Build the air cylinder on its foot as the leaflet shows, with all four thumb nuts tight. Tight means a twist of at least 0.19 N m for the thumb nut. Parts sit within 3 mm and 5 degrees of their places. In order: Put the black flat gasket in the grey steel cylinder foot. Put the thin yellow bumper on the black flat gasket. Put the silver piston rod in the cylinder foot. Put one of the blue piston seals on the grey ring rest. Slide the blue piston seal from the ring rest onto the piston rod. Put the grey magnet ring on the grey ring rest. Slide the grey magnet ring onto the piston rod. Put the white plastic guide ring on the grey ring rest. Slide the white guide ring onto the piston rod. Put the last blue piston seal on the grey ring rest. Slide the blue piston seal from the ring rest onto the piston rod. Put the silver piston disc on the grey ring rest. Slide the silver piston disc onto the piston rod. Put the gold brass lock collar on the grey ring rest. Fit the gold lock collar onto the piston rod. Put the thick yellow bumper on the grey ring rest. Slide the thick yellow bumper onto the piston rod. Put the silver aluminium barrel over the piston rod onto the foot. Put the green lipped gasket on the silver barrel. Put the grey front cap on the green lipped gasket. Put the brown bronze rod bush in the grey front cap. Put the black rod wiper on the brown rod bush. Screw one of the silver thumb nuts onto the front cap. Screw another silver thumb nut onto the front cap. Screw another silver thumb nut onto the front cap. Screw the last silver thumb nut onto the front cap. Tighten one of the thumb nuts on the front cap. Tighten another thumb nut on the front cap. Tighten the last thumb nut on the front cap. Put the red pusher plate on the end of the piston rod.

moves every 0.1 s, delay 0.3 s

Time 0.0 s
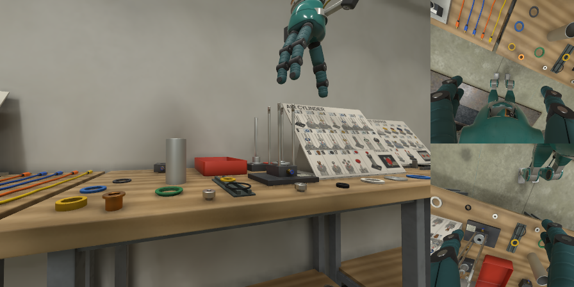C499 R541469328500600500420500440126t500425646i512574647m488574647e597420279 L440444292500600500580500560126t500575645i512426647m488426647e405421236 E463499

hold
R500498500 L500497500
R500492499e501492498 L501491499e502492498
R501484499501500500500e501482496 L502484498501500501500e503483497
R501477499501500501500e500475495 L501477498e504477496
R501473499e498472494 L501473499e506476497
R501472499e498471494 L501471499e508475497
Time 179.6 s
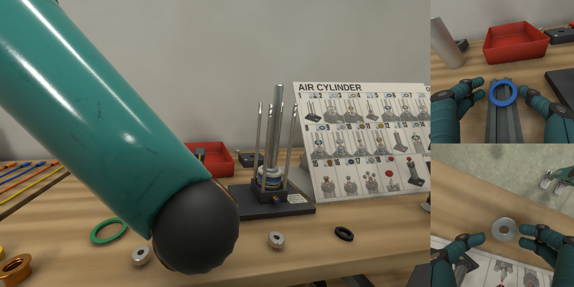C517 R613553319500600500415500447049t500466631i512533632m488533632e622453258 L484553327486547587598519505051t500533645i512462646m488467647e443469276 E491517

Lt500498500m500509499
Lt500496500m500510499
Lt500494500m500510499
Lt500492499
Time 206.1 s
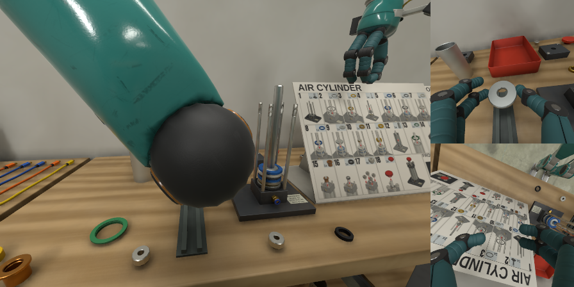C517 R577495343500600500415500447049t500466631i512533632m488533632e600437272 L485535326485547587598519507047t500530646i512461647m488472648e447450273 E491517

L513466498500499500500e506476491
L513464499500498500500e507475490
L514464499500498500500
L517463499500498500500
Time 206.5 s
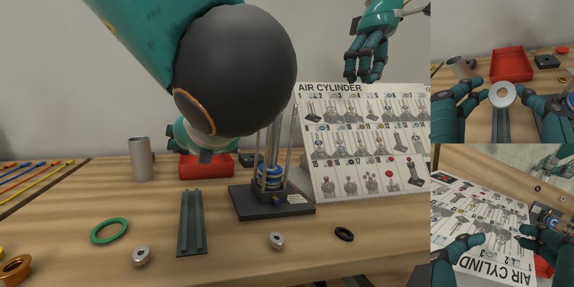C517 R577495343500600500415500447049t500466631i512533632m488533632e600437272 L490522325483547586598519509047t500530646i512461647m488472648e448440270 E491517

R500499500 L520462498500498500500
L524462499500498500500
L529462500500498500500
L531464501500498500500
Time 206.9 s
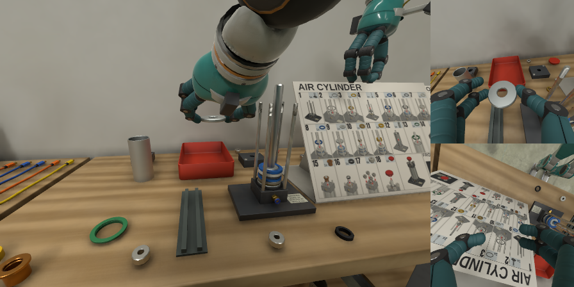C517 R577494343500600500415500447049t500466631i512533632m488533632e600436272 L497505325480548586598518512047t500530646i512461647m488472648e451431265 E491517

L532468501501498500500
L533477503
L533485505500499500500
L531496506500499500500
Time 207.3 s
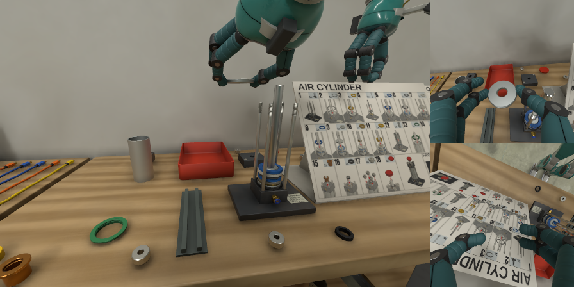C517 R577494343500600500415500447049t500466631i512533632m488533632e600436272 L510490325478547585597518515047t500530646i512461647m488472648e459426261 E491517

L526504506
L517511505e520512498
L509514504500500500500
L503510502
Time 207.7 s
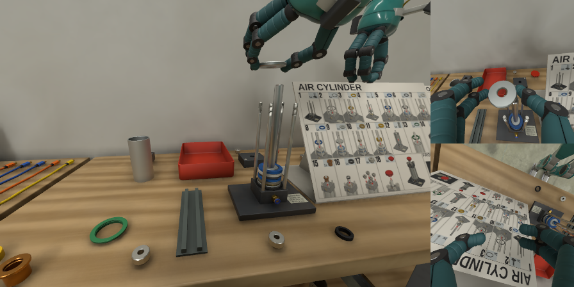C517 R577494343500600500415500447049t500466631i512533632m488533632e600436272 L523487327476548585597519517047t500530646i512461647m488472648e470431259 E491517

L500505500500500500500
L500500500
hold
hold
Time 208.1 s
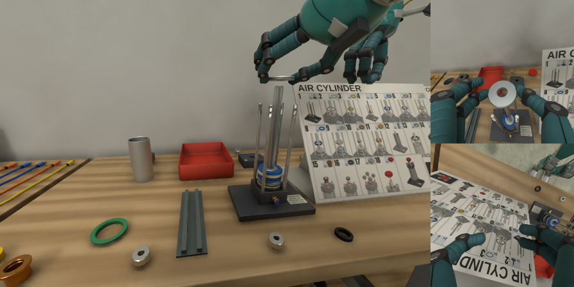C517 R577495343500600500415500447049t500466631i512533632m488533632e599437272 L526492328476548585597519517047t500530646i512461647m488472648e474434259 E491517

L500500499499500499500
L499501499498500498500
L499501499497500498500
hold
L500501500
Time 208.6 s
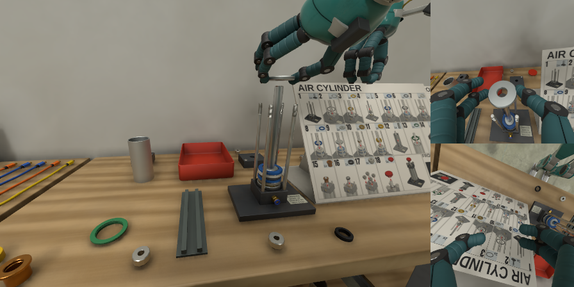C517 R577495343500600500415500447049t500466631i512533632m488533632e600437272 L526492328477548584597518517047t500530646i512461647m488472648e473434259 E491517

hold
hold
hold
hold
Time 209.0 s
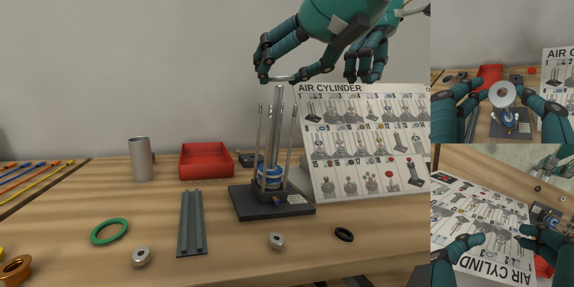C517 R577495343500600500415500447049t500466631i512533632m488533632e600437272 L526492328477551583597517516047t500530646i512461647m488472648e473434260 E491517

L500501499499500500500
L500502499
L500502500
hold
L500502500
L500502500
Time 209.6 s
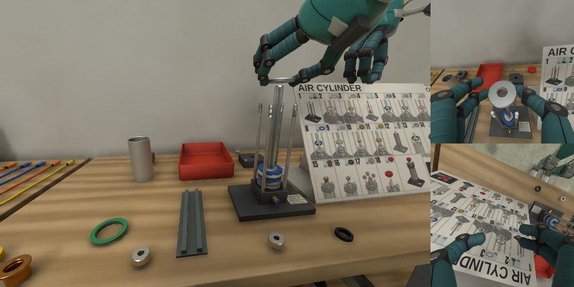C517 R577495343500600500415500447049t500466631i512533632m488533632e600437272 L526493328477551583597517516047t500530646i512461647m488472648e473434260 E491517

L500502500
L500502500
L500502500
hold
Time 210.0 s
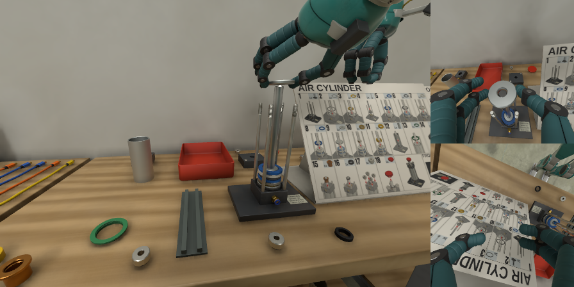C517 R577495343500600500415500447049t500466631i512533632m488533632e600437272 L526494328477551583597517516047t500530646i512461647m488472648e473434260 E491517

hold
L500501500499500500500
L500502500498500500500
L500503500497500500500
L500504500
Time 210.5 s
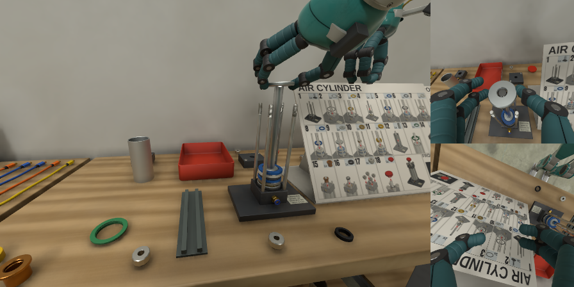C517 R577495343500600500415500447049t500466631i512533632m488533632e600437272 L526494328477551583597517516047t500530646i512461647m488472648e473435260 E491517

L500505500
L501507500
L501509500
L500512500
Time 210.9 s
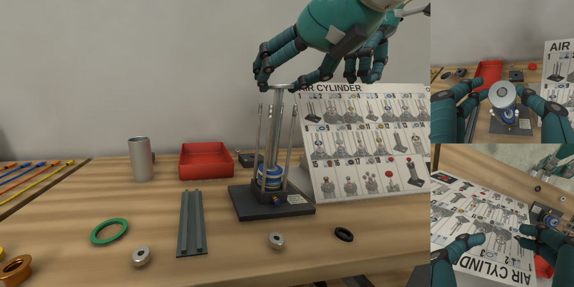C517 R577495343500600500415500447049t500466631i512533632m488533632e600437272 L526496328477554581597518516047t500530646i512461647m488471648e473436261 E491517

L500514500
L500517499
L500518500
L500520500
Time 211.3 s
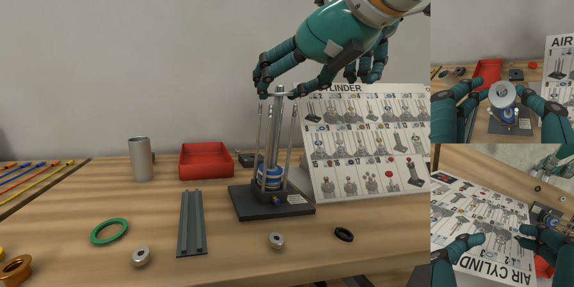C517 R577495343500600500415500447049t500466631i512533632m488533632e600437272 L526500328477554581597518516047t500530646i512461647m488471648e474438262 E491517

L500523500
L500525499
L500526499
L500526499
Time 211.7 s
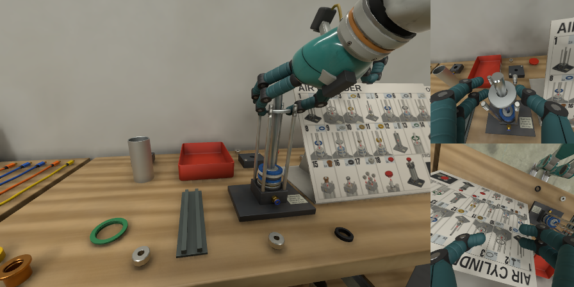C517 R577495343500600500415500447049t500466631i512533632m488533632e600437272 L526509328477554581597518516047t500530646i512461647m488471648e475444263 E491517

L500525500
L500524500
L500522500
L500518499
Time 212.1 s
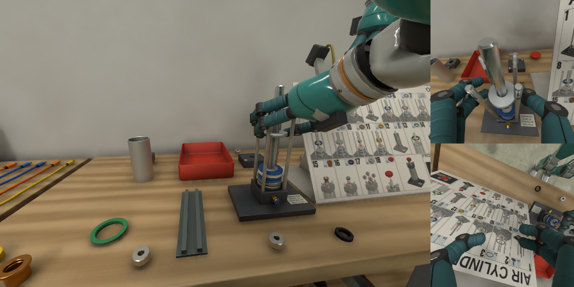C517 R577495343500600500415500447049t500466631i512533632m488533632e600437272 L526520328477554581597518516047t500530646i512461647m488471648e477451264 E491517

L500516499
L501514499
L500512499
L500509500
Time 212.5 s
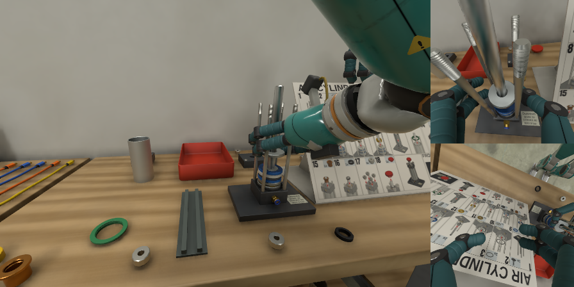C517 R577495343500600500415500447049t500466631i512533632m488533632e600437272 L526529328477554581597518516047t500530646i512461647m488471648e479456265 E491517

L500506500
hold
hold
hold
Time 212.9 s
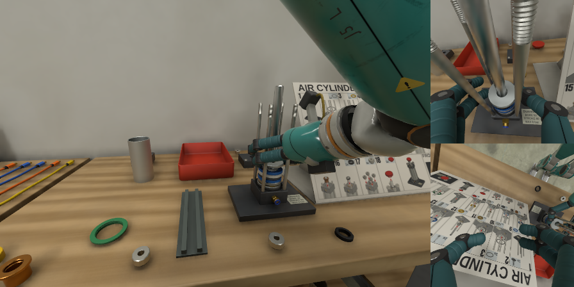C517 R577495343500600500415500447049t500466631i512533632m488533632e600437272 L526534328477554581597518516047t500530646i512461647m488471648e480459265 E491517

R493491497500503500500 Lt500501500m500506499
R486482494500506500500 L500500499t500499500m500501500
R481477493500509500500 Lt500501500i500498500m500498500
R481479494500510500500 L499499498t500502500i500497500m500497500
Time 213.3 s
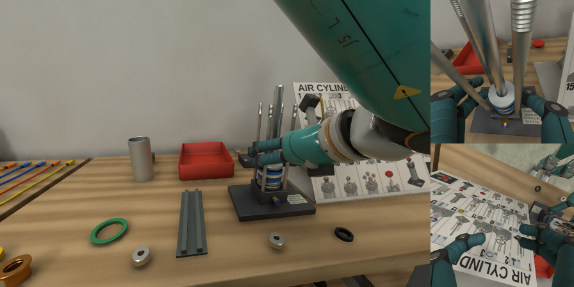C517 R576494343500600500414500448049t500466631i512533632m488533632e599436272 L526534328477554581597518516047t500530646i512461647m488471648e480459265 E491517

R484481495500508500500 L500498496t500504500i500495500m500496500
R488484496500506500500 L501496493t500510499i500492500m500489499
R494490497500504500500 L502495491t500514499i500488500m500485498
R498497499 L503494489i500492500
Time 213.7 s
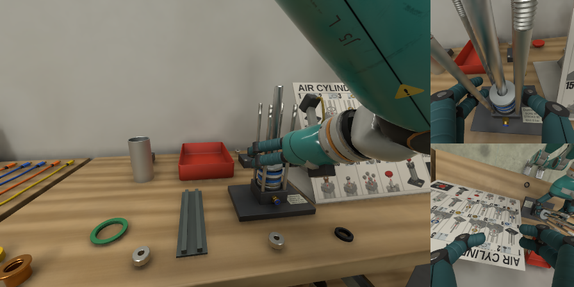C517 R568484340500600501408500460049t500466631i512533632m488533632e596432271 L526534327477554581597518515053t500533646i512459647m488468649e480459265 E491517

L504494487t500505500i500498500m500494499
L504493485i500503500
L505492482i500506500
L504491481
